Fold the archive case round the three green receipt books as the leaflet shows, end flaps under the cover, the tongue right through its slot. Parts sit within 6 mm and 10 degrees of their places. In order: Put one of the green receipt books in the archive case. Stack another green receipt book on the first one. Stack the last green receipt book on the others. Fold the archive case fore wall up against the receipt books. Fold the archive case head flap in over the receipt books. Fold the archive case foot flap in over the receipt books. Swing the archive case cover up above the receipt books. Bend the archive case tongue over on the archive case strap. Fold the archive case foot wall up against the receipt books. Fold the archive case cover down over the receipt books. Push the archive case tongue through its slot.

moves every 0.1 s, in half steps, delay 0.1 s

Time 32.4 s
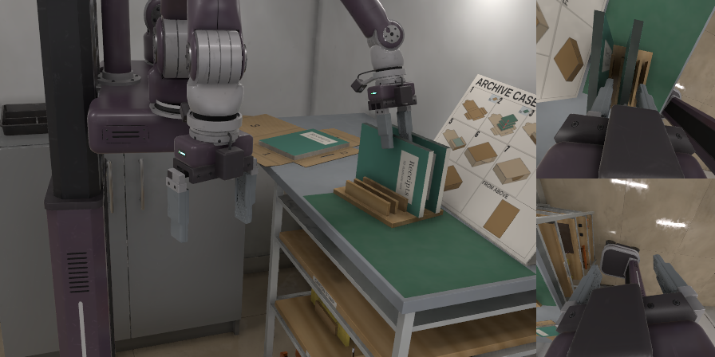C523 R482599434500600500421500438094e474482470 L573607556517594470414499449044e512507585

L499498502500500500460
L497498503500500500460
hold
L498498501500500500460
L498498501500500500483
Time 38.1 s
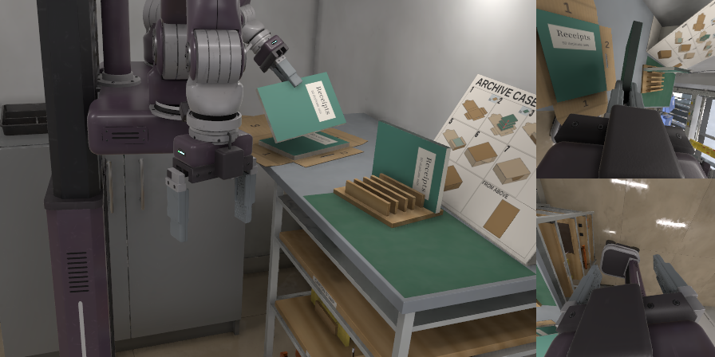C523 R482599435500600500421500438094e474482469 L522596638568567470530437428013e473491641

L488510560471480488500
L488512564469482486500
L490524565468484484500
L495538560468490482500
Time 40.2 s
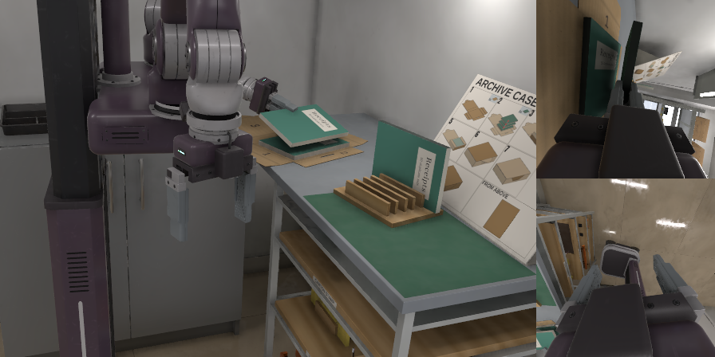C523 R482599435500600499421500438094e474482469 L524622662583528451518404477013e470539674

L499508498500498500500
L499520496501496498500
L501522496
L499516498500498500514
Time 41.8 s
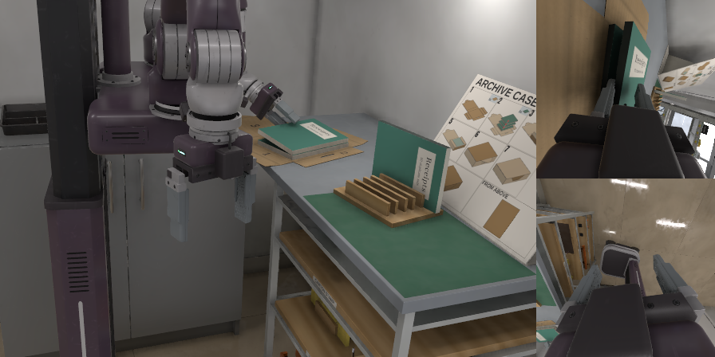C523 R482599434500600499421500438094e474482469 L524632663575556465537420452038e475532670

L488500516512500511500
L485494519
L485468521
L487448520
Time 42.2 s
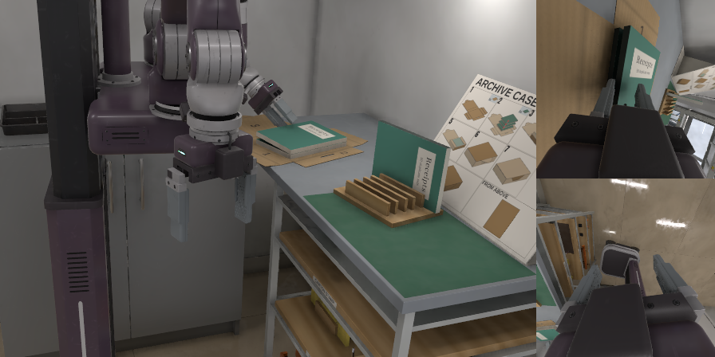C523 R482599435500600499421499438094e474482469 L521632666570565471544429445039e474527668

L493460511
L498484501
hold
hold
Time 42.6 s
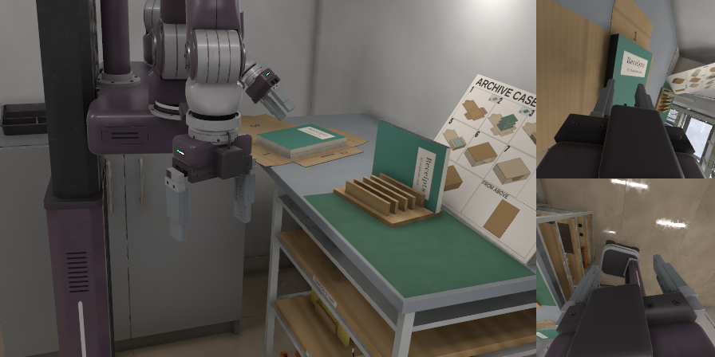C523 R482599435500600499421500438094e474482469 L520625669570565471543429445039e472521667

hold
hold
L513482473511506503500
L528466448521514506500
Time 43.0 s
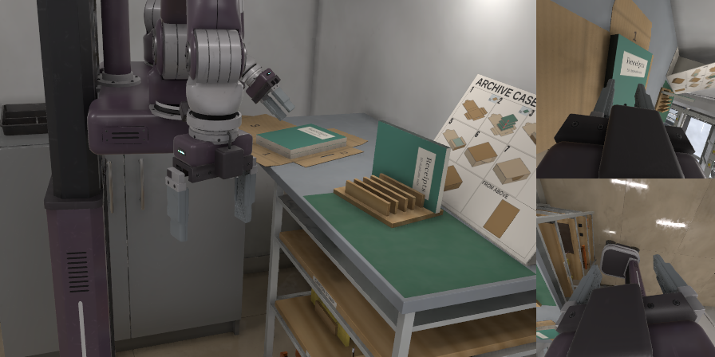C523 R482599435500600499421500438094e474482469 L520625669570565471543429445039e472521667

L532462440528518509500
L528464448529520508500
L524466455531522507500
L524466462531522507504
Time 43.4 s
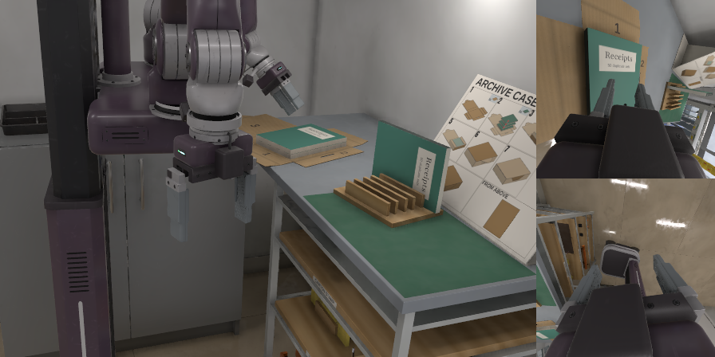C523 R482599435500600499421499438094e474482469 L526618658563574476539443428039e479508656

L524468462531524507500
L524470460531524507500
L521472458529524506497
L521470458529524506500
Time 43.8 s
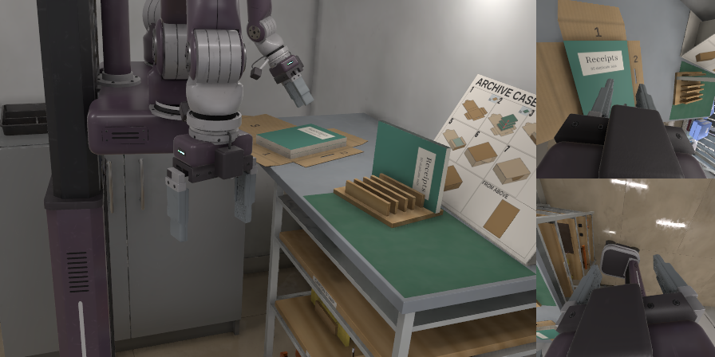C523 R482599435500600499421499438094e474482469 L531611650555582485528464411043e484498642

L524470462529526506500
L526472461528526504500
L527474459528526504500
L529474458528528504500
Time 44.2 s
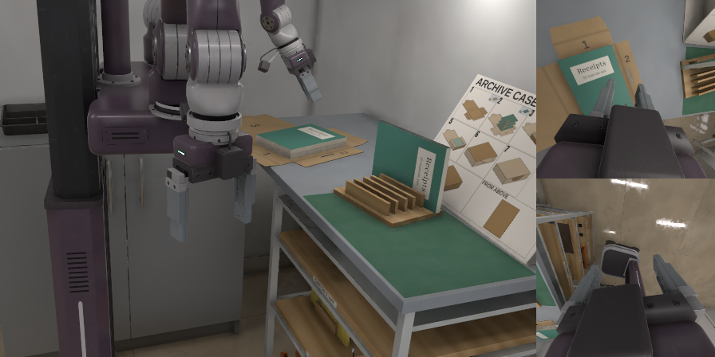C523 R482599435500600499421499438094e474482469 L537605641550586493512486402040e485492628

L529474456526528505504
L531476456526528505500
L535480450524530505500
L538482445524530505500
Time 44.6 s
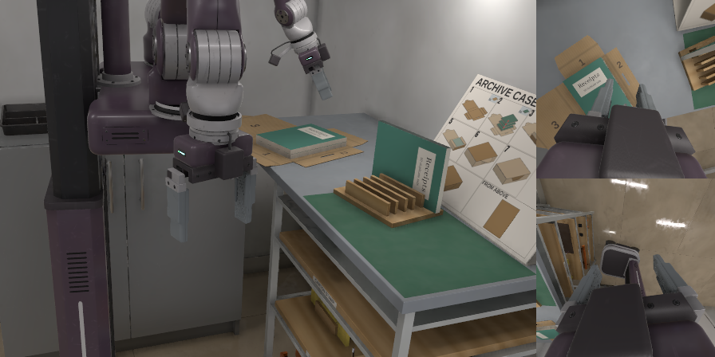C523 R482599434500600499421499438094e474482469 L543600631546589502491507401044e485488617

L539484443524528505500
L537486441524528505500
L538486437526528505503
L540488432526528505500
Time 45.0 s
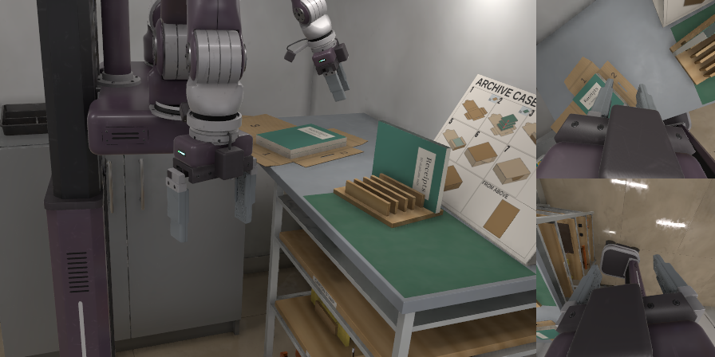C523 R482599434500600499421499438094e474482469 L552596619543590510470524408044e488487607

L544488424524528510496
L548488417520528513500
L551488412509528518500
L553484411498528521500
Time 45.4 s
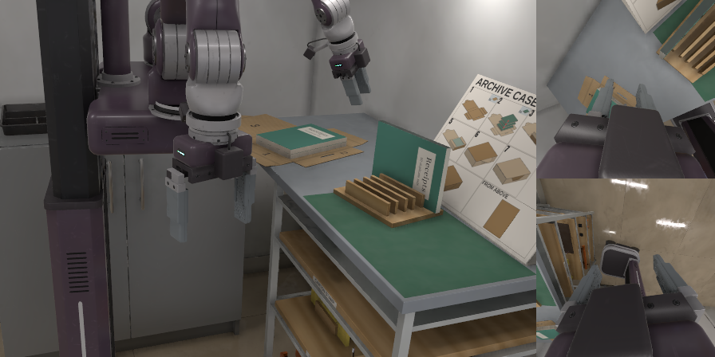C523 R482599434500600499421500438094e474482469 L561594603540590518450537422043e494488596

L549488412485528521500
L541494419478526519500
L535498429473526514500
L533502436468526512504
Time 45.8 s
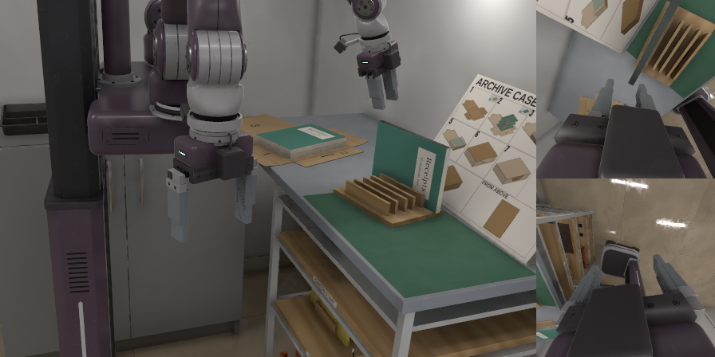C523 R482599434500600500421500438094e474482469 L572592584527596505430523432043e502494590

L531504443467526508500
L530504445468524505500
L532506440473520502497
L536508437481514499500
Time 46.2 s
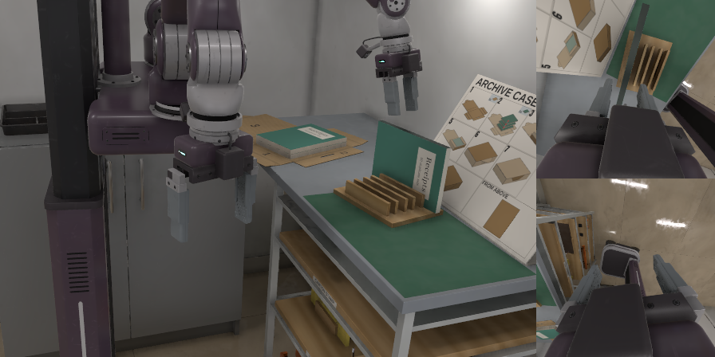C523 R482599434500600500421500438094e474482469 L578593570518596480417504444047e509501590

L524506460489508499500
L509502489
hold
hold
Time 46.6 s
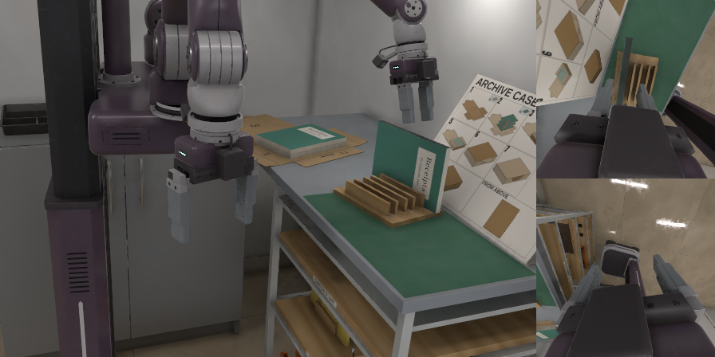C523 R482599434500600500421500438094e474482469 L584594560515594470413498450044e514508588

hold
hold
hold
hold
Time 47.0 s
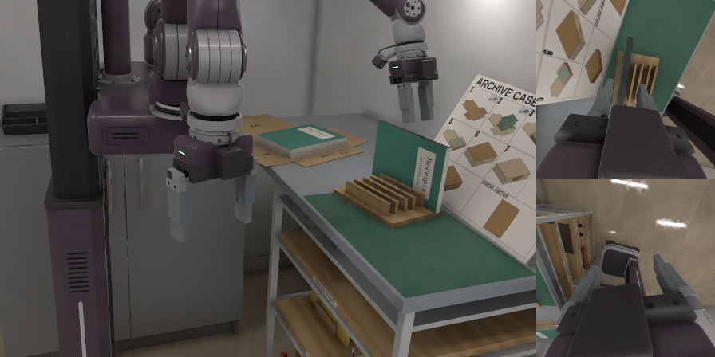C523 R482599434500600500421500438094e474482469 L584594561516594470413499450044e514508589

L497498503
L495498506
hold
hold
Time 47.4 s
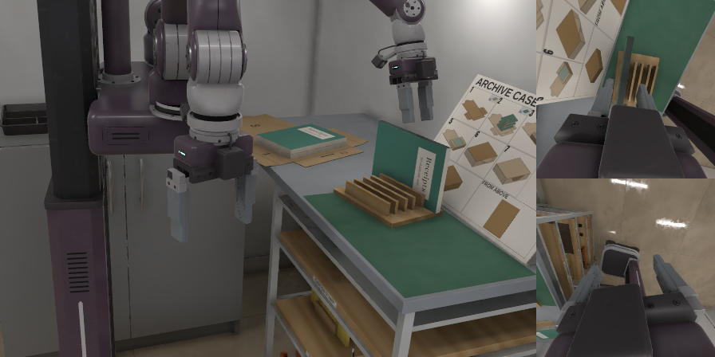C523 R482599434500600500421500438094e474482469 L584594561516594470413499450044e513508589

hold
L496518507
L495538512499498498500
L497552511
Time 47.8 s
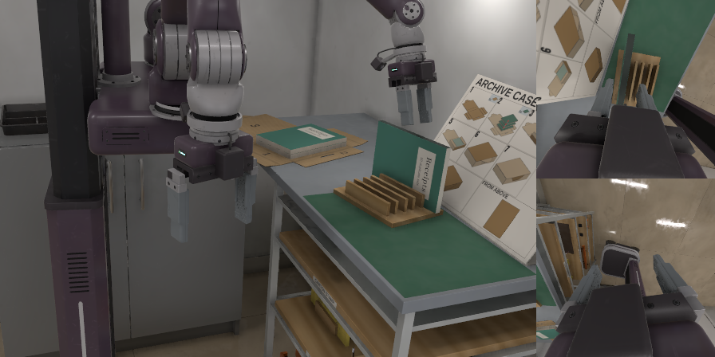C523 R482599434500600500421500438094e474482469 L583597562516594470414499450044e514508589

L500552506
L499536502
L499516502
hold
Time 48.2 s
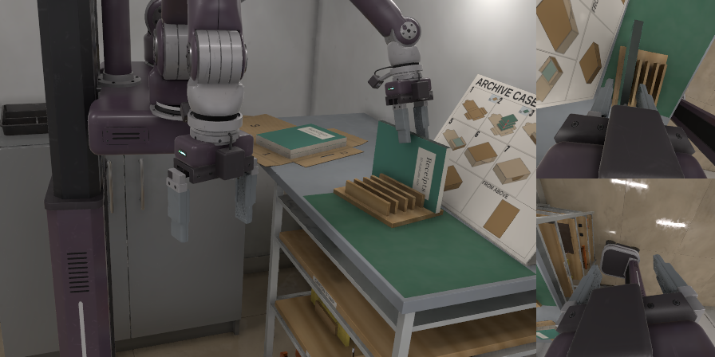C523 R482599434500600500421499438094e474482469 L584606563517594470414499449044e517513589

hold
L496498501500500500460
L498498501500500500460
L498498501500500500465
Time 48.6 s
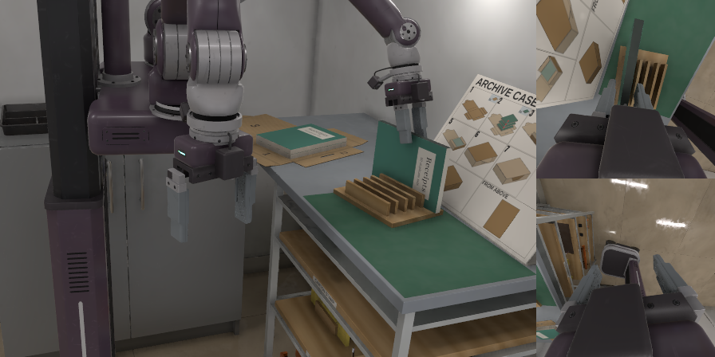C523 R482599434500600500421500438094e474482469 L583607563517594470414499449020e517513589

hold
hold
L499490502
L499480502
L498462501
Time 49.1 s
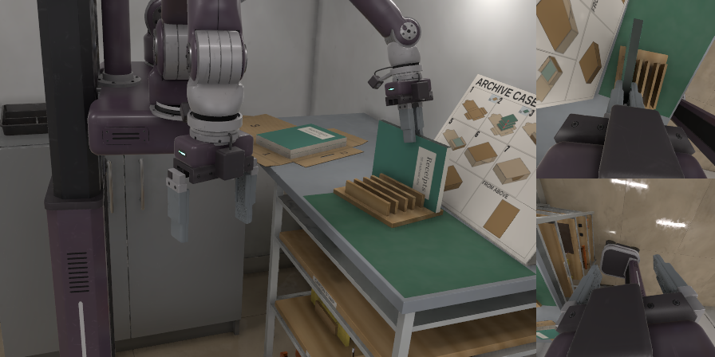C523 R482599434500600500421500438094e474482469 L584606563517594470414499449013e517513589

L496450501
L496448501
L496458501
L499476502
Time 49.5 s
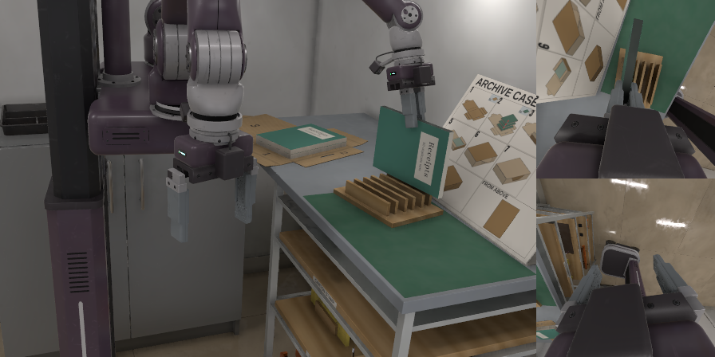C523 R482599434500600500421500438094e474482469 L583597563517594470414499449013e514509589

hold
hold
hold
L484474517506496498500
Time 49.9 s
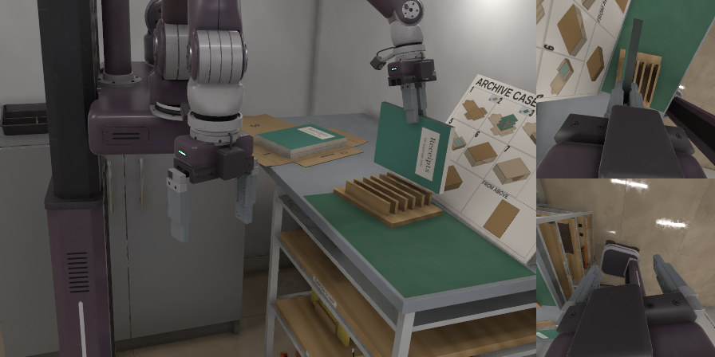C523 R482599434500600500421499438094e474482469 L584595563517594470414499449013e513508590

L470454534512490499500
L465458544520486496500
L468476547527482494500
L471488550531480491500
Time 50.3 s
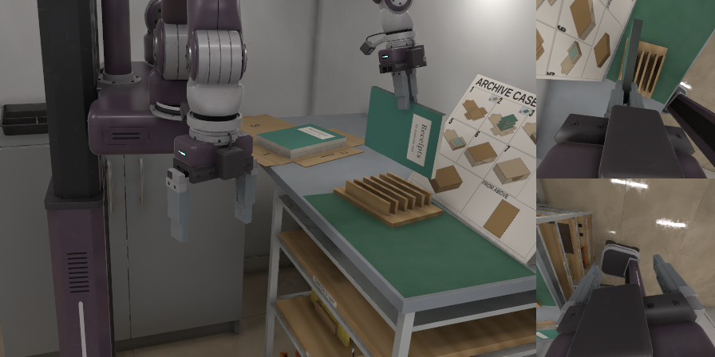C523 R482599434500600500421500438094e474482469 L578589570521596482418507443013e508500590

L470490553529480485500
L465490558523480481500
L459486564520478477500
L454486570512478476500
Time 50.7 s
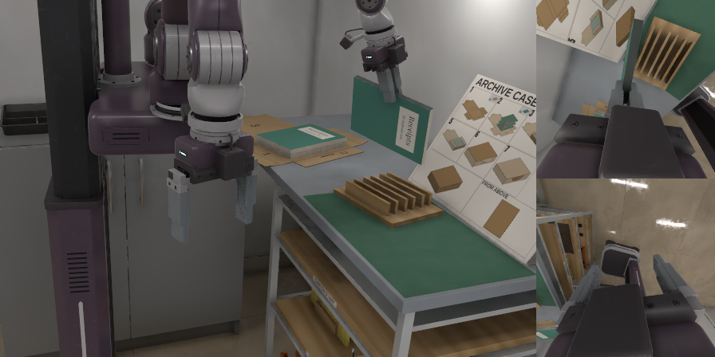C523 R482599434500600500421499438094e474482469 L572588582534594505430529434013e500492589

L452486570501478475500
L449488569487478479500
L449490567479478485500
L450494563474478491500
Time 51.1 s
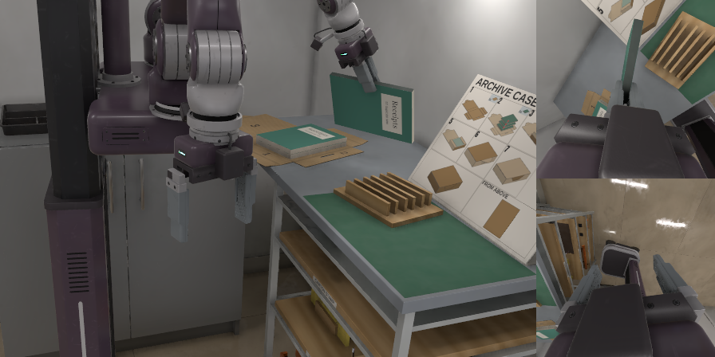C523 R482599434500600500421500438094e474482469 L563585596548587509447537423013e489484594

L452498558472476496500
L460502556472476496500
L464506556474476495500
L466510556474476497500
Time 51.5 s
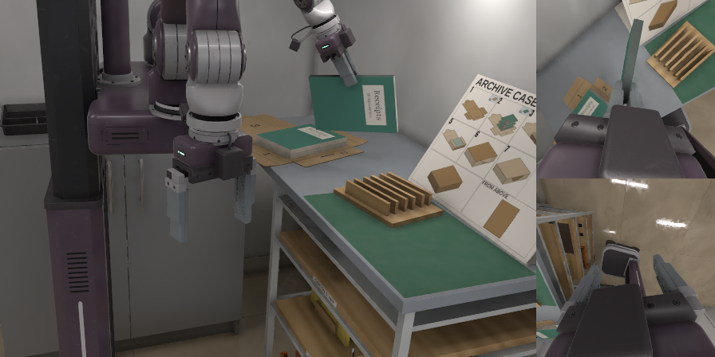C523 R482599434500600500421500438094e474482469 L554586608552585498463521409013e483480603

L466512556472474498500
L466512554472474498500
L469510549474474497500
L470512546474476497500
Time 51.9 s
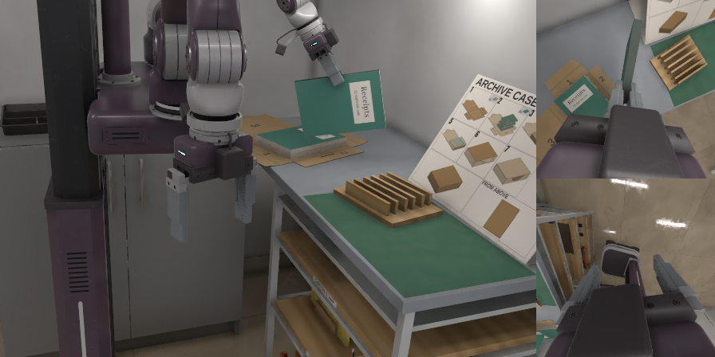C523 R482599435500600500421500438094e474482469 L547588619555583490481501402013e482480612

L471512544474476497500
L472512546472476498500
L472510546472476498500
L474510547472476498500
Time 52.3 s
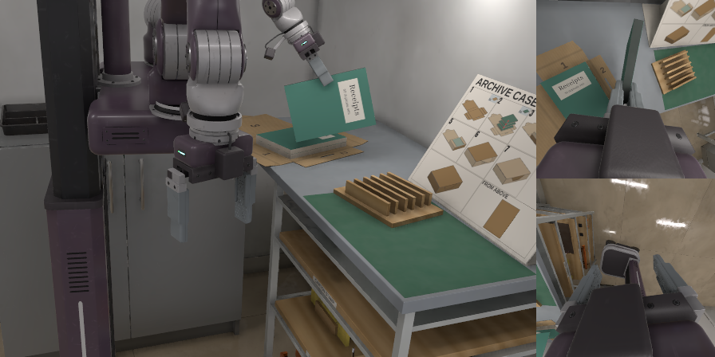C523 R482599434500600500421500438094e474482469 L541591628559579484499481402013e482482621

L474510547472476498500
L476508545472478496500
L477508542471478494500
L477508542471478494500
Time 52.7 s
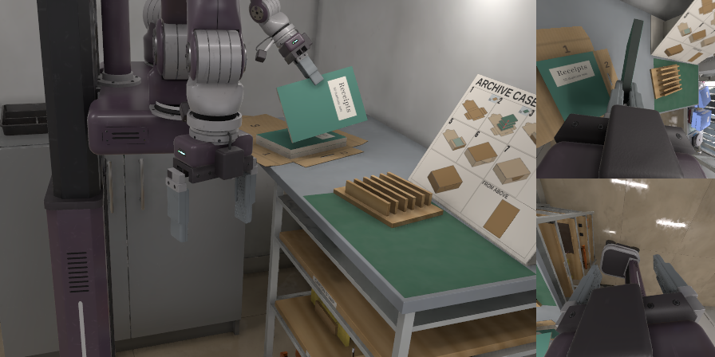C523 R482599435500600500421500438094e474482469 L536594638564573477514460409013e481486632

L475510541469478494500
L475510541469480493500
L475508541469480493500
L475506541469482493500
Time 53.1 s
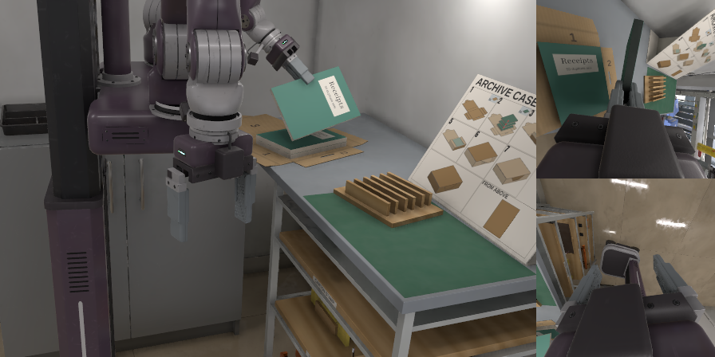C523 R482599435500600500421500438094e474482469 L531596647572564472524439424013e478492644

L476508540468482491500
L478512544467484489500
L478516544467486489500
L479524542467490489500
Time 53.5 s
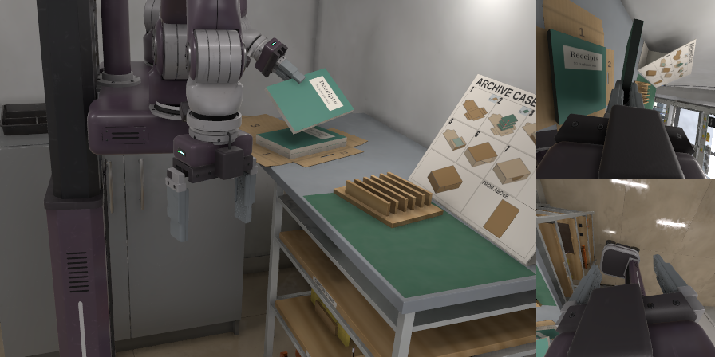C523 R482599435500600500421500438094e474482469 L526599656579551467528421445013e473501656

L480532539466492489500
L488542529465498487500
L496552516467504489500
L504568507474506491500
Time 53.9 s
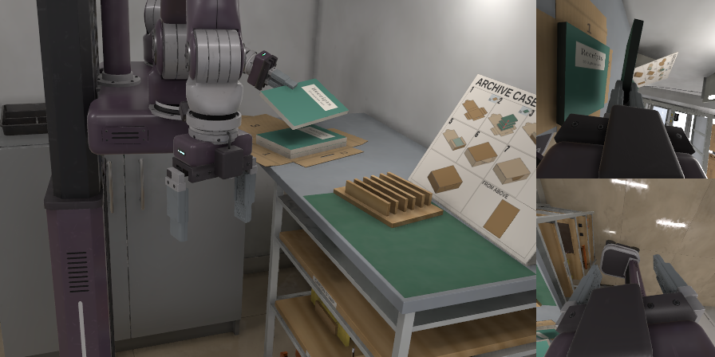C523 R482599435500600500421500438094e474482469 L522607663584535458522408468013e468517669

L509574502484506494500
L506548498493502498500
L501516498
L499498498500500500500
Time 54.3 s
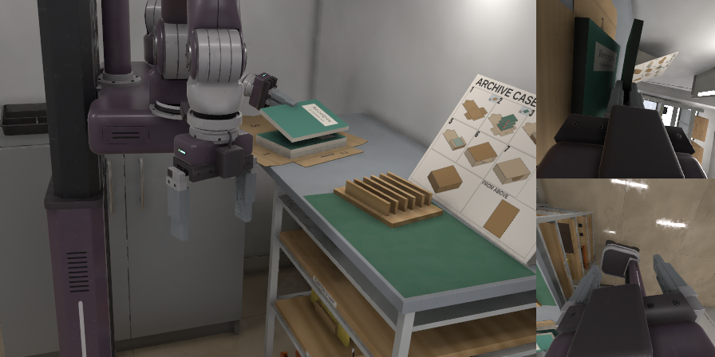C523 R482599435500600499421499438094e474482469 L524619664583528452518404477013e470536675

hold
L499496498498500499500
hold
L499500498
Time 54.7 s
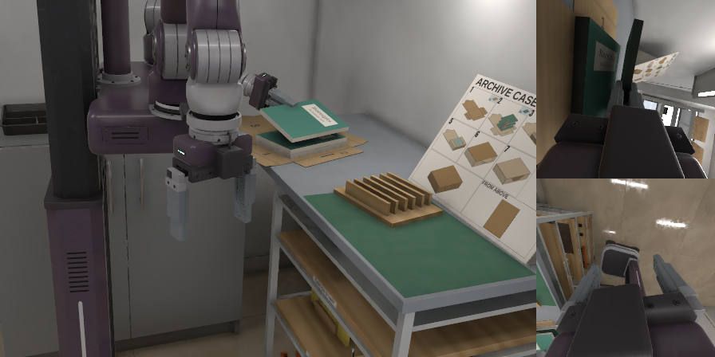C523 R482599435500600499421500438094e474482469 L524619664583528451518404477013e470536675

L498508499497500497500
L496518499
L496520499499498498500
L498518499500498500514
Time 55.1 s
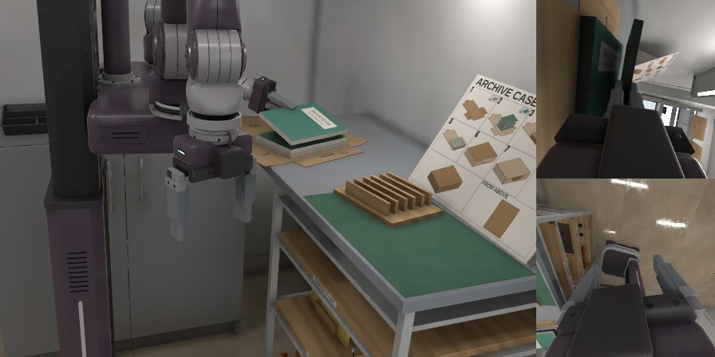C523 R482599435500600499421500438094e474482469 L523622664583526451517404478013e470539675

L499508498500498500507
hold
hold
L499500498502500501506
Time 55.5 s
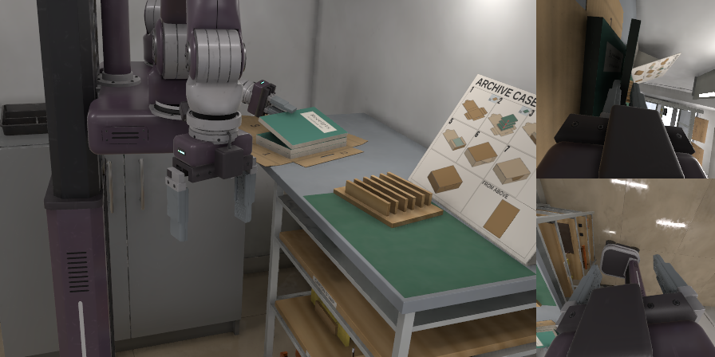C523 R482599435500600499421500438094e474482469 L523624664584527452518404478020e469541676

L499508498511500509500
L499514496522500518505
L499514498530502523500
L498514501530502523503
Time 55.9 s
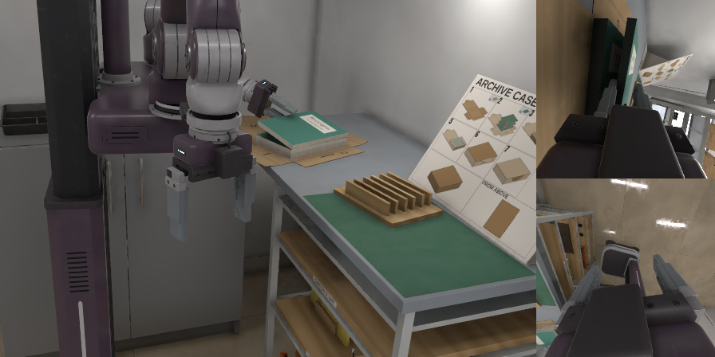C523 R482599435500600499421499438094e474482469 L523626663581539456526409468032e471538675

L493508506527500521500
L491502511525500520503
L489498514522500518500
L487498514520500517500
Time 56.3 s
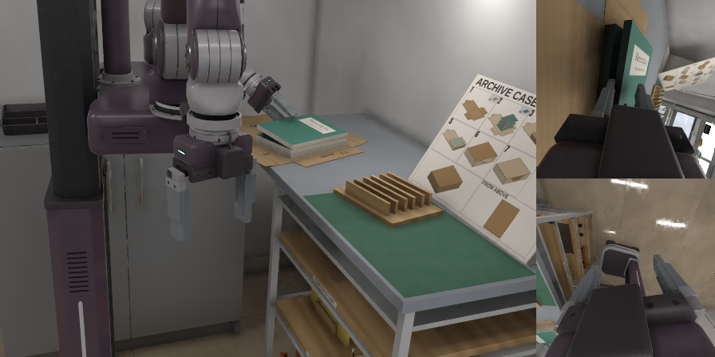C523 R482599435500600499421499438094e474482469 L522628665573558465539422451039e473528671

L486498517514500511500
L485494519
L483472520
L484450517
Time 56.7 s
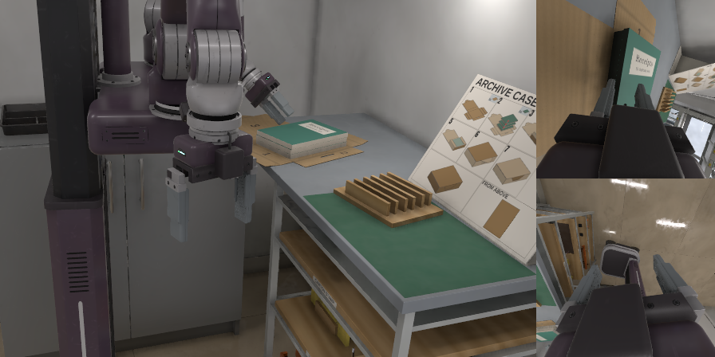C523 R482599435500600499421500438094e474482469 L519627669569565470544429445038e473523670

L490458509
L497482503
hold
hold
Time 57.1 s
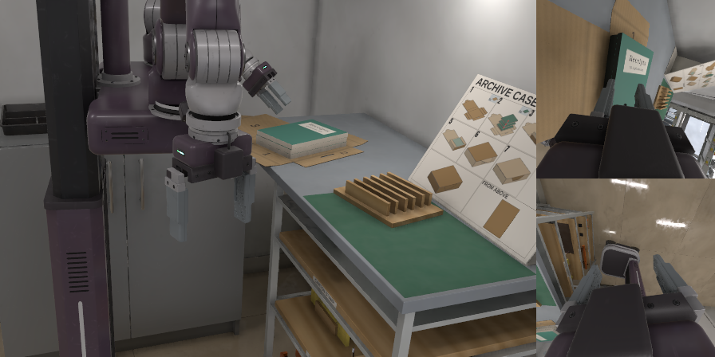C523 R482599435500600499421500438094e474482469 L517620671570565470544429445038e470517668

hold
hold
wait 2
L501500498
hold
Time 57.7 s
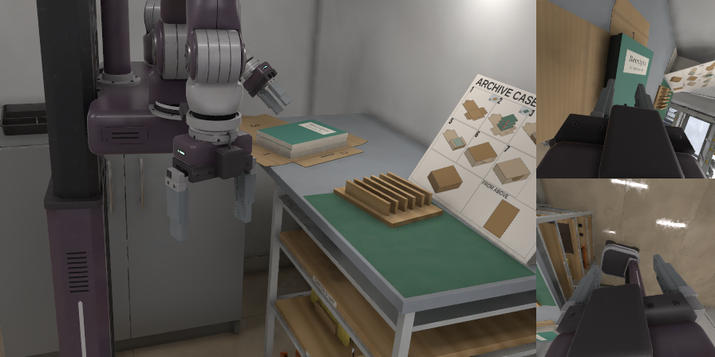C523 R482599435500600499421500438094e474482469 L517621671570565470544429445038e470517668

L501498498
L499498498
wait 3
L501498498 B500500501
L503498497500502500500 B500500502
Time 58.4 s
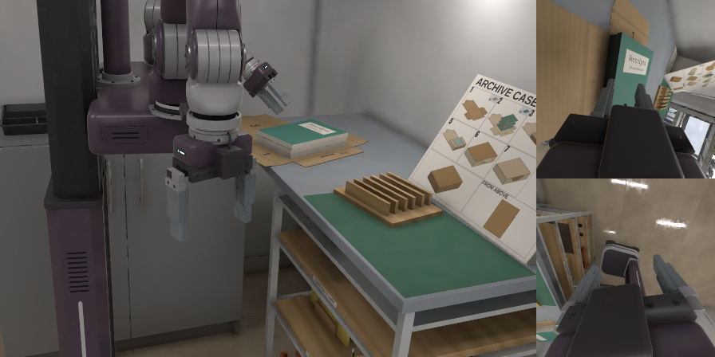C523 R482599435500600499421500438094e474482469 L517621670570565470544429445038e470517668

L505498496 B500500503
L507500496500502500500 B500500504
L508500493 B500500505
L510498493500502500500 B501500506
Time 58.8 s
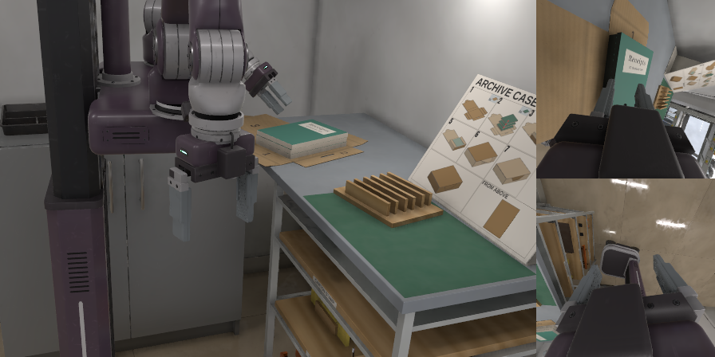C523 R483599435500600499422500437094e475482469 L518621670569565470543429445038e470517668

L510498493500504500500 B501500507
L514498490 B500500508
L514500490500504500500 B500500509
L514498490500504500500 B500500510
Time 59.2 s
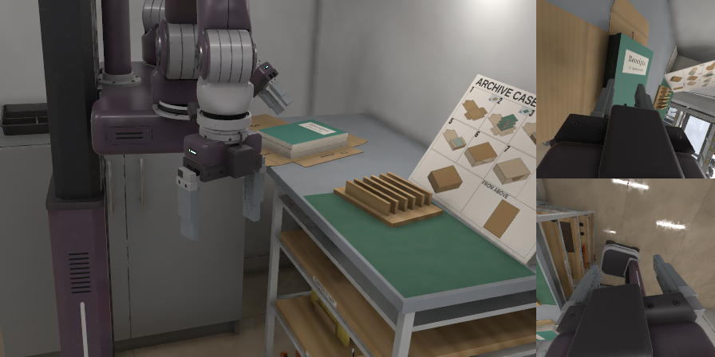C523 R486599436500600499423499436094e476482470 L518621670569565470543429445038e470517668

L517498487500504500500 B500500511
L519498486500504500500 B500500512
L521498486499506498500 B501500513
L523500485499506498500 B501500514
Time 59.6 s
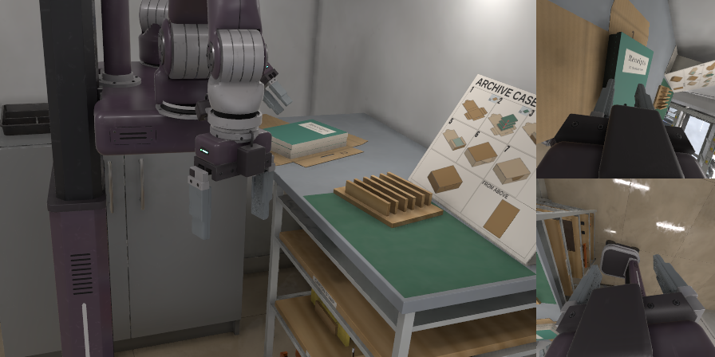C523 R489599437500600499425500433094e479482471 L518621670569566470544429445038e470517667

L523500485500506500500 B500500514
L524498482500506500500 B500500515
L523498481500506500500 B500500516
L525498480500506500500 B501500517
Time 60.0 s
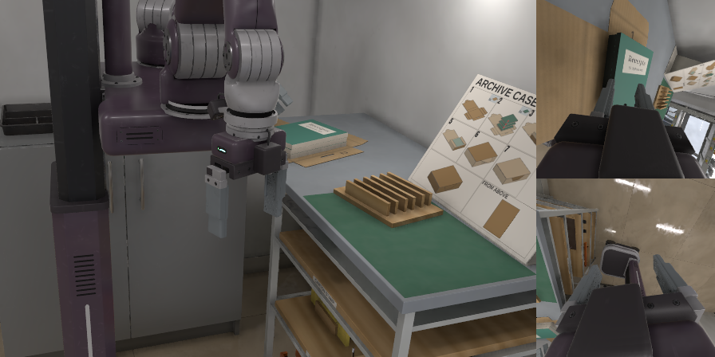C523 R494599440500600499428499430094e483482473 L518621670569565469543428445038e469517667

L527498479500508500500 B501500518
L529498479500508500500 B500500519
L531500478500508500500 B500500519
L529498477499508498500 B501500520
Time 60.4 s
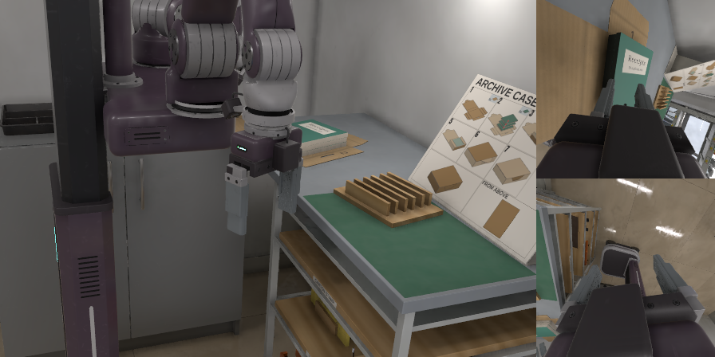C523 R500599443500600499432499427094e487482475 L518621670569566469543429445038e468517667

L531498476499508498500 B501500520
L532500476500508500500 B500500521
L534500475500508500500 B500501522
L534498475500508500500 B501501522
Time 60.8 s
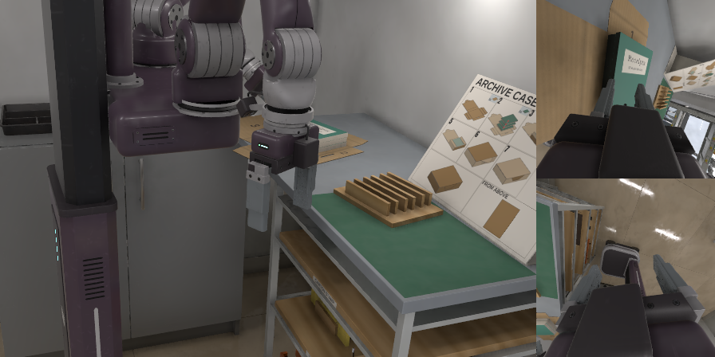C523 R507599446500600499437499423094e492482478 L518621670569565469543428445038e467518666

L534498475500510500500 B501500522
L536498475500510500500 B500500523
L538498472499510498500 B500500524
L535498471499510498500 B501500524
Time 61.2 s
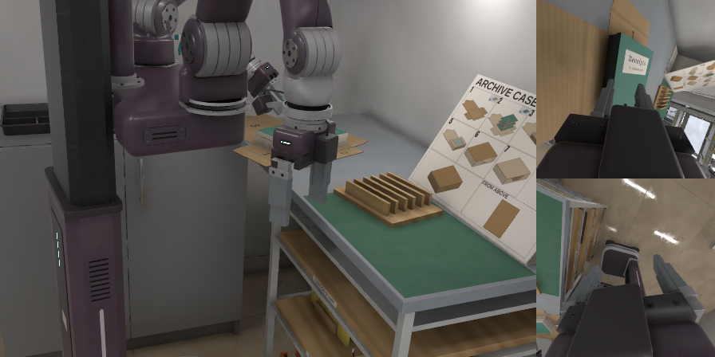C523 R514599451500600499442499419094e496482482 L518621670569566469544429445038e466518665

L535498471500510500500 B501500525
L538498472500508500500 B501500525
L538498472500508500500 B501500525
L538498472502510499500 B500500525
